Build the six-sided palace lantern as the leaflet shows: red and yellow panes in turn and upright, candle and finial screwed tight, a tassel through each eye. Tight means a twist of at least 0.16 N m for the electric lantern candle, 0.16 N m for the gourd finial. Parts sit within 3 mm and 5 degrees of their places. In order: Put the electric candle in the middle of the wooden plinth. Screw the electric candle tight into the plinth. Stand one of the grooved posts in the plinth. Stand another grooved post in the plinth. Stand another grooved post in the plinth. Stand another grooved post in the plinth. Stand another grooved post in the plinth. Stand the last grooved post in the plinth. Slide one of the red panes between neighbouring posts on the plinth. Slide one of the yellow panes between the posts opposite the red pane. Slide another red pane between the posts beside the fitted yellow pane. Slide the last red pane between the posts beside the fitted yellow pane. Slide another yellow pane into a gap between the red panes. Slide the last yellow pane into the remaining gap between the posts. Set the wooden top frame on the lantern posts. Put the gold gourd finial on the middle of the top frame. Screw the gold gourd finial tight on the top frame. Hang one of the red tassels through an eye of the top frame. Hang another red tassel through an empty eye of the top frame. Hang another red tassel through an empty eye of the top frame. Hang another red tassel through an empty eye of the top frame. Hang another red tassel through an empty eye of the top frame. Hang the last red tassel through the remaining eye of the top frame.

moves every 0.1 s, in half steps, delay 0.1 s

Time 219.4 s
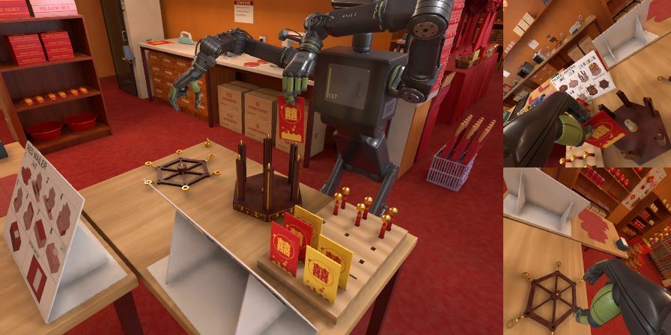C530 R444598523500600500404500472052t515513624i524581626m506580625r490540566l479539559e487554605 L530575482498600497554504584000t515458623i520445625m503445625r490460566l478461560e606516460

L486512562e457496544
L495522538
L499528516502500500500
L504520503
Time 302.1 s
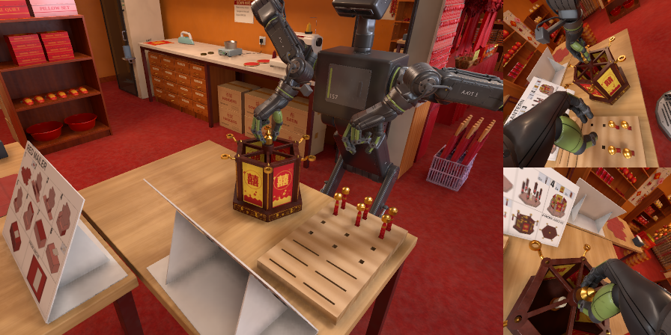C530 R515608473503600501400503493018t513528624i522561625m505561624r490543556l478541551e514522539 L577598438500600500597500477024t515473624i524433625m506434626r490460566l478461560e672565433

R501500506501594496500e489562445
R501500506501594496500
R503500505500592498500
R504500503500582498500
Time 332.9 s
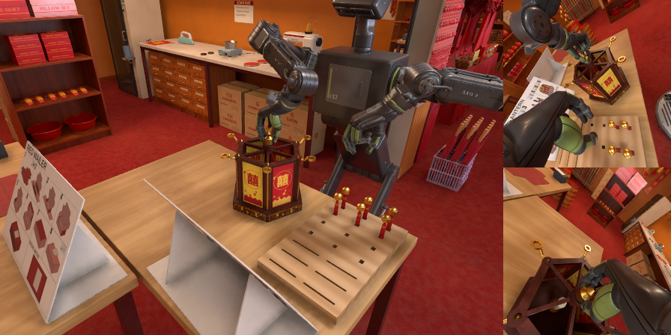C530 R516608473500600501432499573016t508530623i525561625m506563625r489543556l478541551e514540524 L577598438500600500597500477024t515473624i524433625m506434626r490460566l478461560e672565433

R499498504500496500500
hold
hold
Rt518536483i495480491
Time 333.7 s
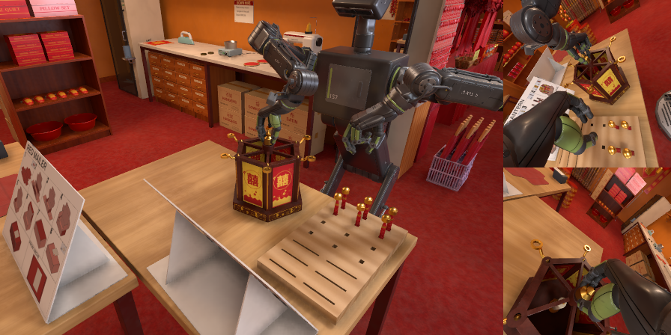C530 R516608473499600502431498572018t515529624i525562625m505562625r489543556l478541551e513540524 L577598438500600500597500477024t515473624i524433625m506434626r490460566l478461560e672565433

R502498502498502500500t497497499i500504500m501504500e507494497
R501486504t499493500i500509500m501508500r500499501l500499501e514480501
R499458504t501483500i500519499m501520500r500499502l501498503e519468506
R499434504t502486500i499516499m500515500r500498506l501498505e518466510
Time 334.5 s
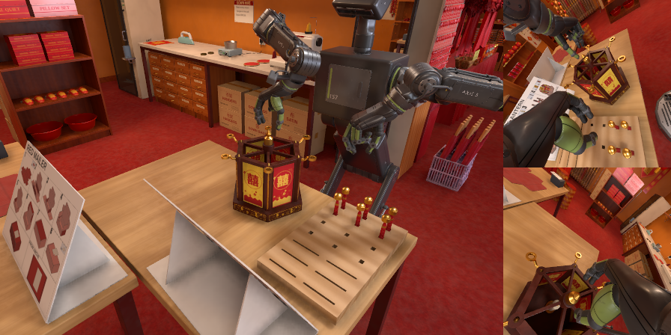C530 R516594473499600501432499573054t514512624i524581625m506581625r490541561l479539556e518531527 L577598438500600500597500477024t515473624i524433625m506434626r490460566l478461560e672565433

Rr500500502
Rr500500502l501500502
Rr500500502
Rr500500502 L502498502t500504500i500496500m500496499
R491494513500492500500r500500502l500500501e500486510 L510512492t500507500i500494500m500493499
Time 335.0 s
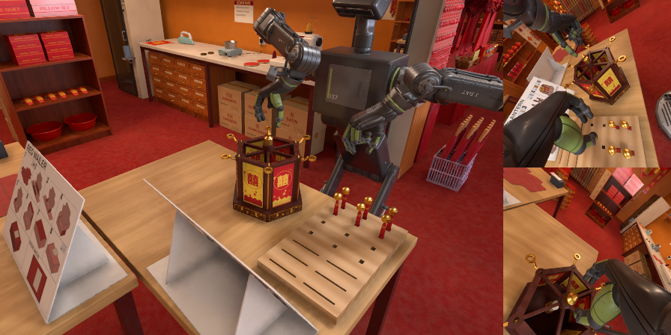C530 R516592473499600501432499573052t515513624i524580625m506581625r490541564l479539559e518531527 L577598438500600500597500477024t515473624i524433625m506434626r490460566l478461560e672565433

R479490522500484500500e497470528 L519530477m500494500
R471490531500480500500e489470536 L532552462
R471494533500478500500 L541568449
R466498538500474500500 L546576444500498502500
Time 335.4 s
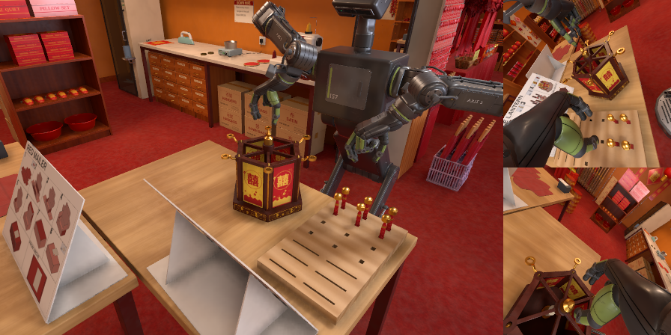C530 R511591478499600501424499565052t515513624i524580625m506581625r490541566l478539560e515525535 L582607431500600500597500477037t515479624i524428625m506427625r490460566l478461560e678569435

R456498546500466500500 L546576442
R437500563500454500500 L544578443
R424498577500444500500 L538574452
R418500586500438500500 L527568467
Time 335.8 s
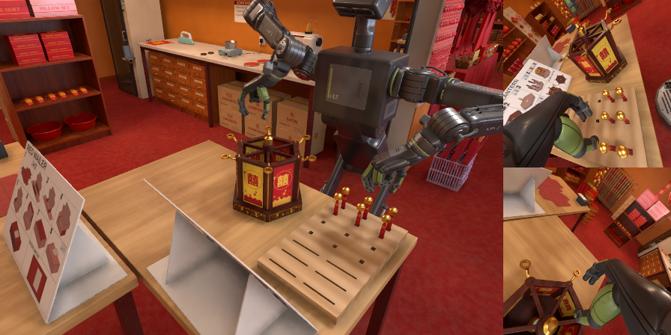C530 R500591488500600501408499540052t515513624i524580625m506581625r490541566l478539560e503524554 L592624418499600500598501478037t515479624i524427625m506427625r490460566l478461560e684573438

R418500586500436500500 L516562483500500500500
R415502587500436500500 L509554494
R416502585500436500500 L504540499
R416500583498436500500 L500522500
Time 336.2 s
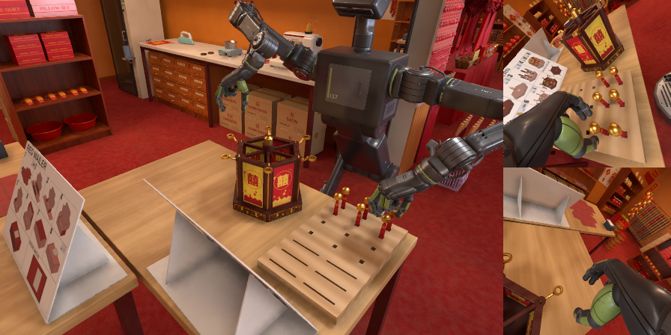C530 R482592506500600500400500493052t515513624i524580625m506581625r490541566l478539560e492533588 L595637414499600500598501478037t515479624i524427625m506427625r490460566l478461560e683575438

R416500585498436500500 L500508502
R418502586500436502500e500612633
R418502586500436502500e513608611
R428502573500446502500
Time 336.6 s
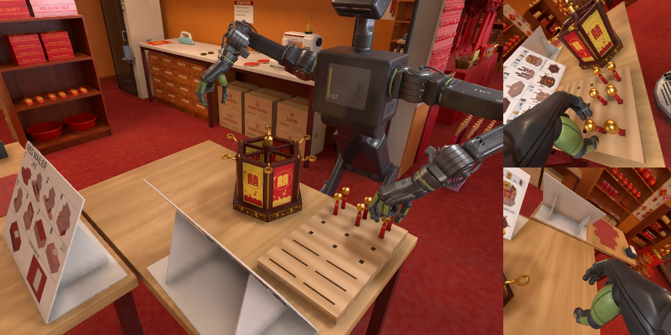C530 R465592524501600500415500448052t515513624i524580625m506581625r490541566l478539560e491555616 L595639414499600500598501478037t515479624i524427625m506427625r490460566l478461560e683576438

R446500555500458502500
R469500533500476502500
R489498512500490502500
hold
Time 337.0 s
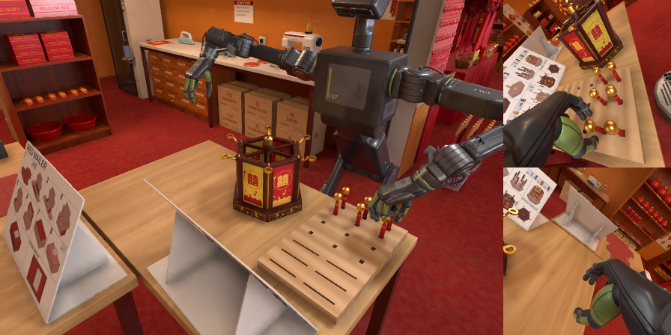C530 R455593534501600499430500429052t515513624i524580625m506581625r490541566l478539560e494562623 L595639414499600500598501478037t515479624i524427625m506427625r490460566l478461560e683576438

hold
hold
hold
hold
R504498501
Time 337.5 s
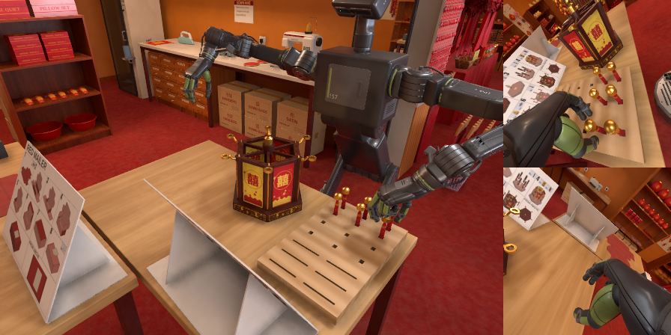C530 R455593534500600499431499428052t515513624i524580625m506581625r490541566l478539560e494563623 L595639414499600500598501478037t515479624i524427625m506427625r490460566l478461560e683576438

hold
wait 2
Lt500490500i500509500m500510500
L502500502t500488500i500511500m500512500
Lt500488500i500511500m500513500
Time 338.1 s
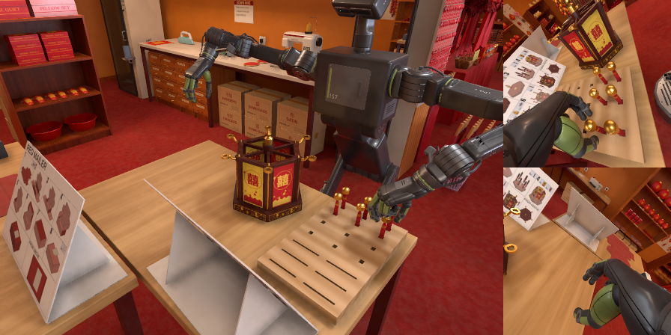C530 R455593534500600499431499428052t515513624i524580625m506581625r490541566l478539560e494562623 L595639414499600500598501478028t515475624i524432625m506432626r490460566l478461560e683576438

Lt500498500i500501500m500502500
L502498500t501493498i499502499m500503498r500500499l501500499
Lt502485495i499505498m500506496r500500497l501500497
L502496500t502482493i499508497m499509495
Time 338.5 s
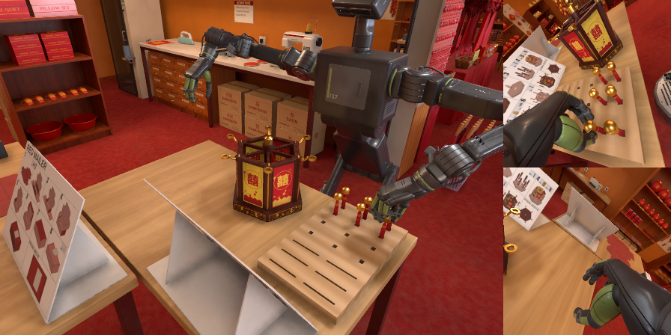C530 R455593534500600499431499428052t515513624i524580625m506581625r490541566l478539560e494562623 L595639414499600500598501478017t515469624i524437625m506438625r490460565l479461559e683576438

L500488502t501483494i499508497m499508496r500500497l501500497
L500464500t501483494i498510497m499510496r500500497l501500498
L502438500t500489497i499507498m500507498l500500498
L500420502r500500497l500500498
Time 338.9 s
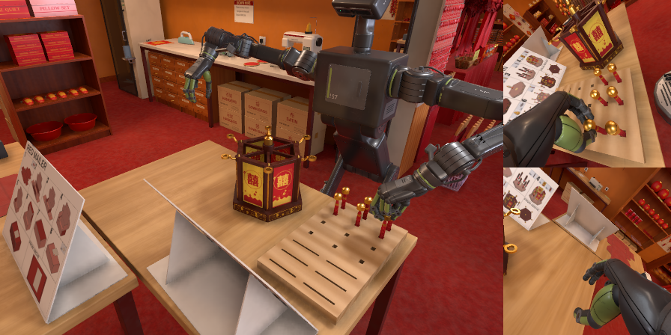C530 R455593534500600499431500428052t515513624i524580625m506581625r490541566l478539560e494562623 L595635414499600500598501478015t515468623i524438625m505438625r490460561l479461555e684575439

L495414503l500500498
Re500502500 L476422506i499506499r500499497l500499498e484480489
L451432513
L421442519l500499498
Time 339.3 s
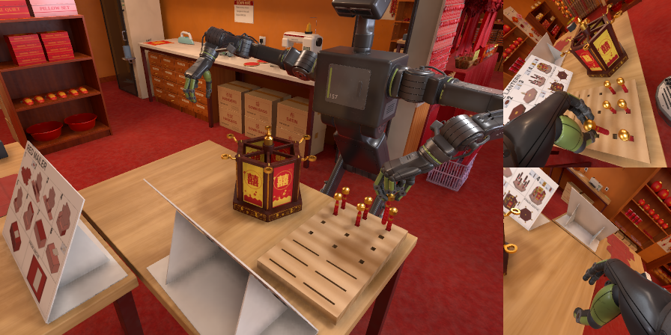C530 R455593534500600499431499428052t515513624i524580625m506581625r490541566l478539560e494563623 L591618415499600500598501478015t515468624i524438625m506438625r491459558l479460553e681571437

L397446524r499499499
L386446528502500502500r499499499l500499499
L386444530l500499499
L390446531t500487496i499506498r500499499e401464474
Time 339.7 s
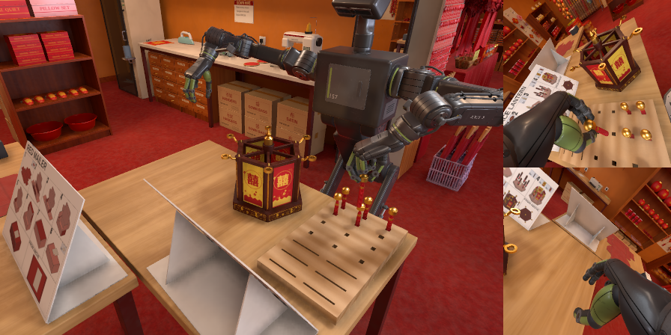C530 R455593534500600499431500428052t515513624i524580625m506581625r490541566l478539560e494563623 L569606420498600501597502478015t515468624i524438625m506438625r490458557l478459551e662566428

L388444531t500488497e395456483
L388446529502500502500r500499499
L388446529t501486496i498507498
L388446529t501483495m500508497
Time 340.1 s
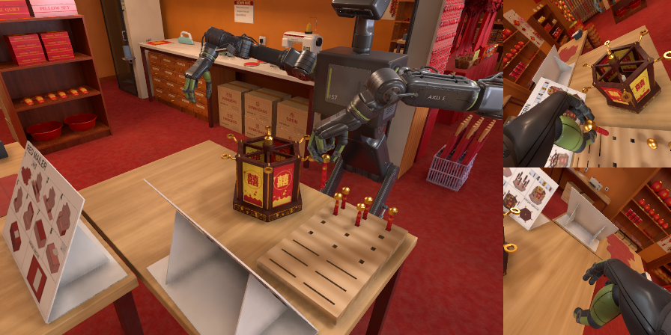C530 R455593534500600499431499428052t515513624i524580625m506581625r490541566l478539560e494563623 L544595427498600502597502478015t515469624i524438625m506438625r490457556l478458551e638558426

L391450527499500504500t501482494i498508497m500509496e389466517
L401460525i499509497
L416472522
L444492515502500502500
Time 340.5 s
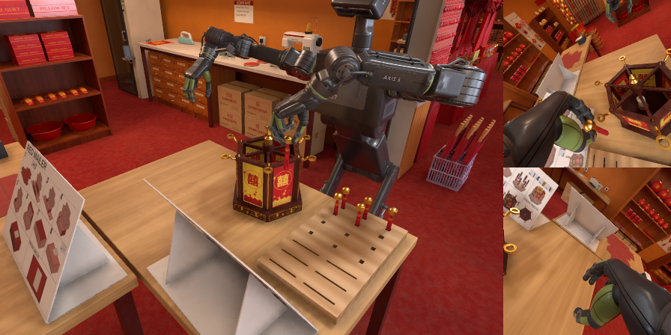C530 R454593534500600499431499428052t515513624i524580625m506581625r490541566l478539560e494563623 L521585433497600503597503477015t515468624i524438625m506438625r490457556l478458551e616553431

L467504510
L487506504t500485495i498507498m500508497
Lt500488496i499506498m500506497
hold
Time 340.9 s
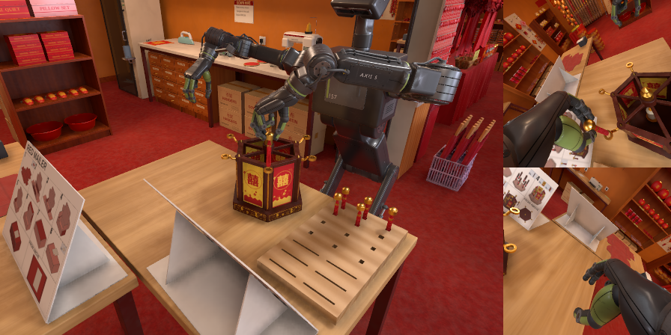C530 R455593534500600499431500428052t515513624i524580625m506581625r490541566l478539560e494563623 L514586435497600503597504477015t515468624i524438625m506438625r490457556l478458551e612553432

Li499506498
hold
L502502498498498498500
L502506498499498496500
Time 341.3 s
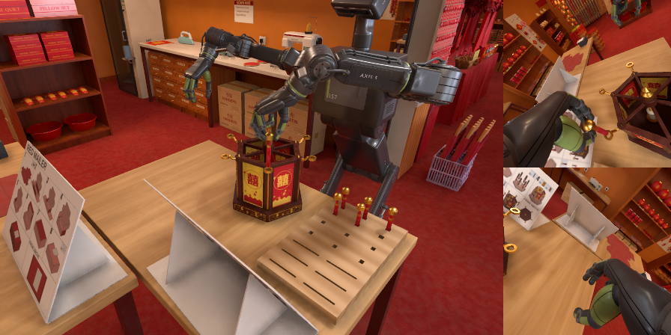C530 R455593534500600499431499428052t515513624i524580625m506581625r490541566l478539560e494563623 L514586435496600503597504478015t514468624i524438625m506438625r490457556l478458551e611553432

L502506500
L504508501
L504508499
L504508499
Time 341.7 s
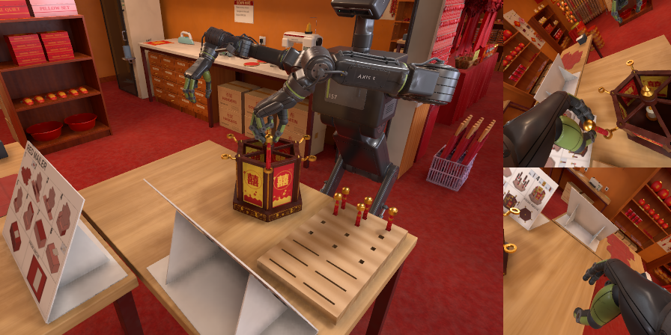C530 R455593534500600499431499428052t515513624i524580625m506581625r490541566l478539560e494563623 L514588434498600503598502478015t514468624i524438625m506438625r490457556l478458551e611554432

L504506501
L502506500
hold
hold
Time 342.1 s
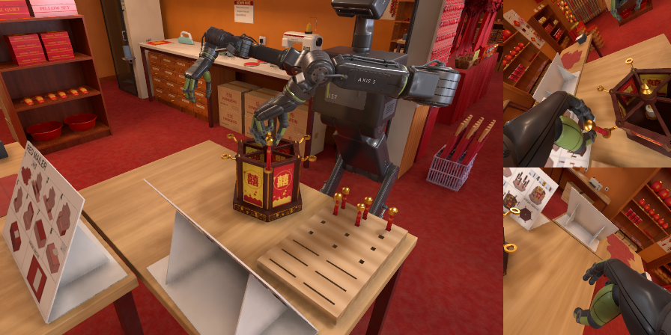C530 R455593534500600499431499428052t515513624i524580625m506581625r490541566l478539560e494563623 L514590434498600503598502478015t514468624i524438625m506438625r490457556l478458551e611555432

L504498501
hold
L504502499
L504522499
L504548501500500498500e501518496
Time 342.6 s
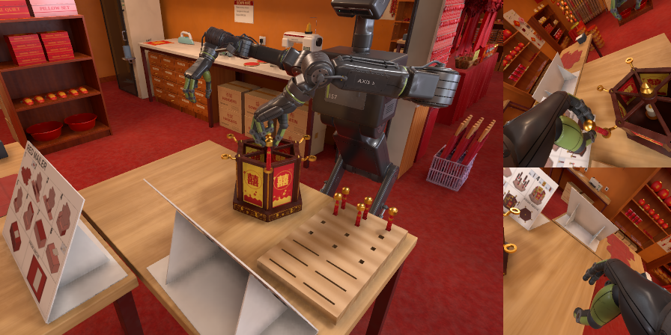C530 R455593534500600499431499428052t515513624i524580625m506581625r490541566l478539560e494563623 L514592434498600503598502478015t514468624i524438625m506438625r490457556l478458551e611556432

L504566501e503524495
L504566501e499526494
L504558499502498500500
L504544499
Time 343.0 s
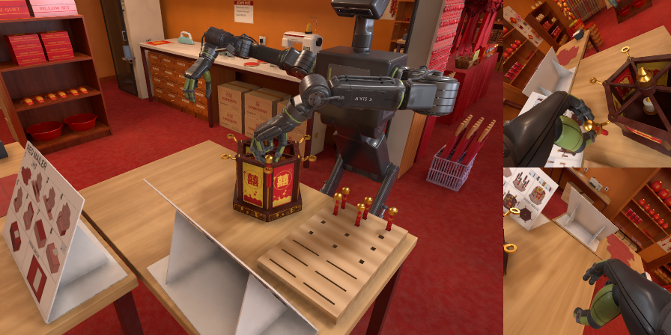C530 R455593534500600499431500428052t515513624i524580625m506581625r490541566l478539560e494563623 L514606434500600503598501479015t514468624i524438625m506438625r490457556l478458551e612561430

L504522501t502488496m500506498
hold
L504502501t502485496i499506498
Lt501483495i498508498m500507498
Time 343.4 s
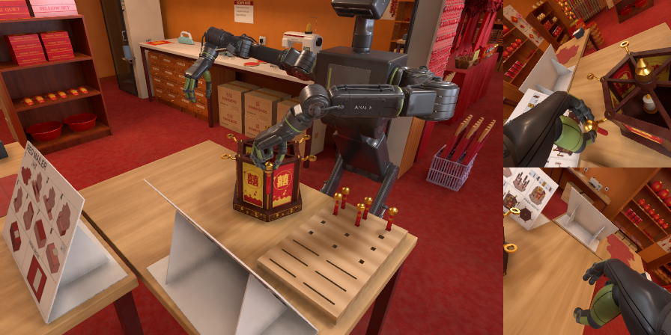C530 R455593534500600499431499428052t515513624i524580625m506581625r490541566l478539560e494563623 L514608434499600503598502479015t515469624i524438625m506439625r490457556l478458551e612563430

Lt501487496i499506498m500506498
L504504501t500496499i500502500m500502500
Lt500501500i500499500m500499500
Lt500503500i500497500m500496500
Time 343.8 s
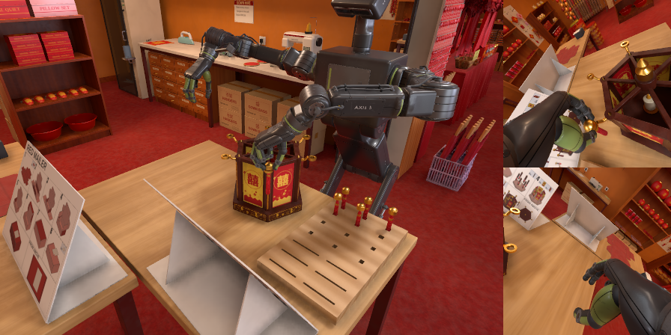C530 R455593534500600499431499428052t515513624i524580625m506581625r490541566l478539560e494563623 L514608434499600503598502479017t515470624i524438625m506439624r490457556l478458551e612563430

L504498501t500505500i500495500m500494501
L506476501t500509500i500490500m500488501r500500503l500501504
L510452500m500487501r500501504l500501503
L523448498t500505500m500494500r500502507l501502506
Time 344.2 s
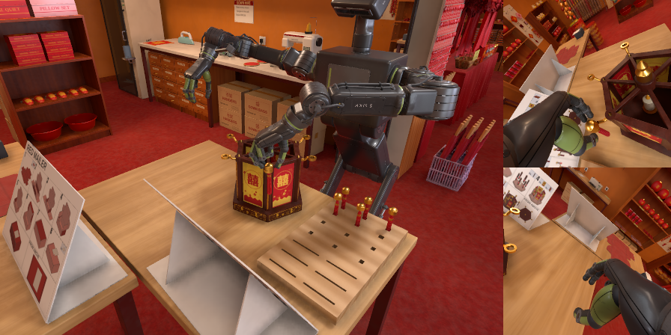C530 R455593534500600499431500428052t515513624i524580625m506581625r490541566l478539560e494563623 L515604434499600503598501479035t515478624i524429625m506428625r490458558l478459553e613561430

L539462498498500500500t500501500r500501504l500501503
L545480497m500501500r500499504l500500503
L548494495r500500502l500500502
L564512494r500500502e560502487
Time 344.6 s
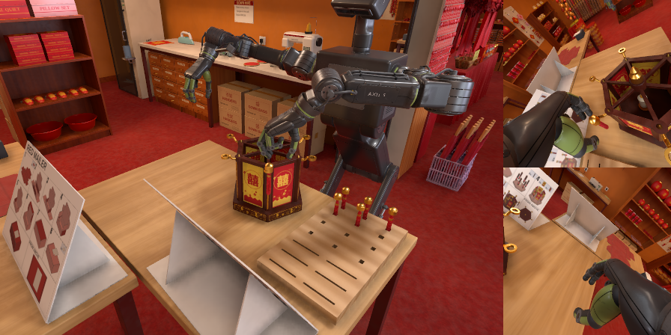C530 R455593534500600499431499428052t515513624i524580625m506581625r490541566l478539560e494563623 L522599433499600502598501479038t515479624i524427625m506426625r490458563l478460557e618559429

L585526492e580508485
L602540490500502500500r500501501l501500501e596522487
L608550489498502500500r500501501e606530492
L610556491r500501501e606530501
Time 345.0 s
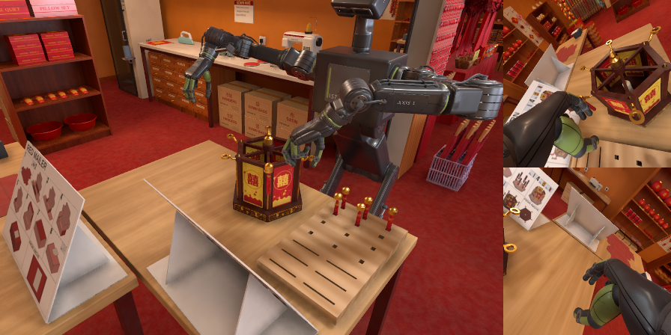C530 R455593534500600499431499428052t515513624i524580625m506581625r490541566l478539560e494563623 L543608431499600501598501479037t515479624i524427625m506426625r490460565l479460559e641563425

L607556493e604530508
L608558491500500500500e603532516
L608556491e601532524
L604556492e592526530
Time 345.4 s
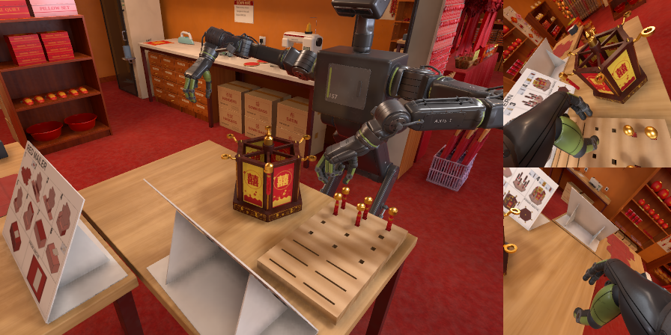C530 R455593534500600499431500428052t515513624i524580625m506581625r490541566l478539560e494563623 L566620429499600501598501479037t515479624i524427625m506426625r490460566l479460559e664569429

L591556494498502500500
L566560495
L541558498
L518554500
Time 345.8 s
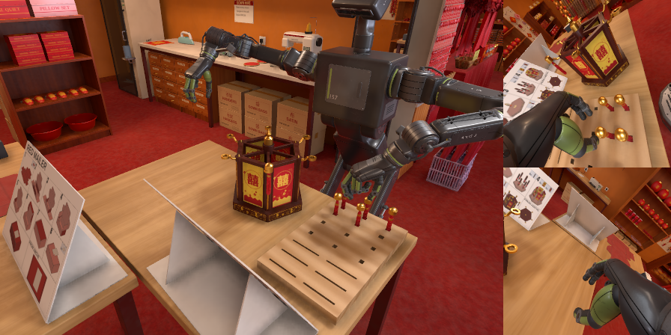C530 R455593534500600499431499428052t515513624i524580625m506581625r490541566l478539560e494563623 L581633428499600500598501478037t515479624i524427625m506426625r490460566l479460559e676574434

L508542500
L502522500
hold
hold
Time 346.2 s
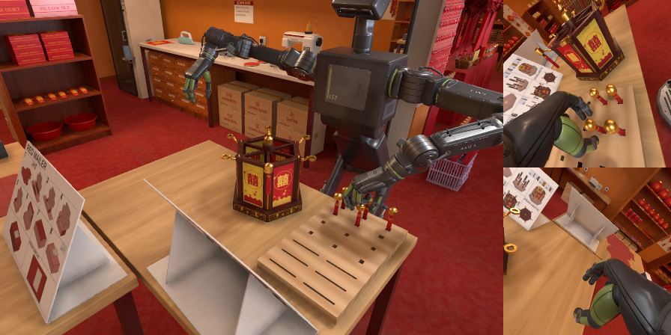C530 R455593534500600499431500428052t515513624i524580625m506581625r490541566l478539560e494563623 L581639427499600500598501478037t515479624i524427625m506426625r490460566l479460559e676575434

hold
L502498500t500488500i500512500m500511500
hold
Lt500489500i499513500m500512500
Lt500497500i499506500m500505500
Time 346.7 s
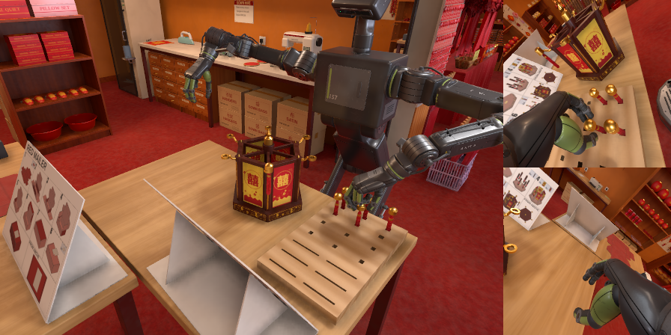C530 R455593534500600499431499428052t515513624i524580625m506581625r490541566l478539560e494563623 L581639427499600499598501478018t515470625i524437626m506436625r490460566l479460559e676575434

Lt500500499i499502499m500499500
Lt501491497i499504498m500502499r500500499
L502498500t502483494i499507497m500505497r500500497l500500498
L502490500t503479493i499510497m499509496
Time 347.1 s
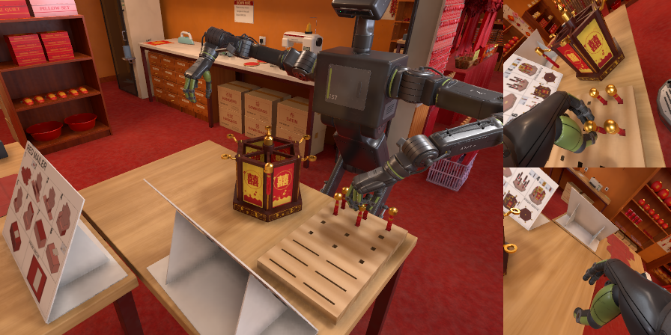C530 R455593534500600499431499428052t515513624i524580625m506581625r490541566l478539560e494563623 L581639427499600499598501478017t515470624i524438626m506437625r490460566l479460559e676575434

L502466500i498511497r500500497l501500497
L502442500t502481494r500500497
L500422500t502482494i498511496l501499498
L498416502r500500497l500500498
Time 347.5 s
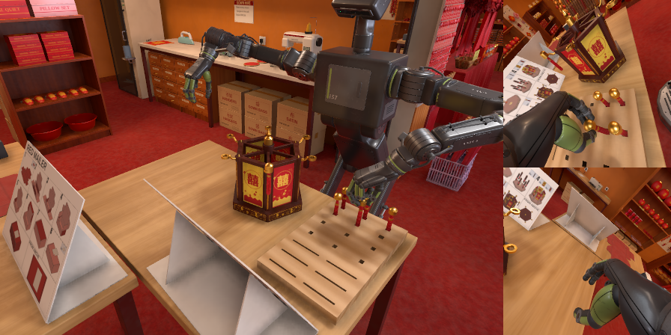C530 R455593534500600499431500428052t515513624i524580625m506581625r490541566l478539560e494563623 L581631427499600499598501478015t515468624i524438626m506438625r490460561l479460556e677573435

L480420506500496500500
L461430513500492500500r500499497l500500498e466470485
L433434519500490500500e442466474
L411434525502486500500e420462470
